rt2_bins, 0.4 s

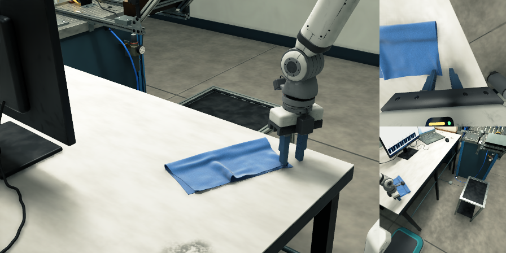R 414 21 20, 2 5 -100, -44 -90 -5, 32. Camera -68 900 616, 59 -66 -46, -76 -65 -3

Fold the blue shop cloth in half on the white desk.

0 126 123 151 122 131 128 68
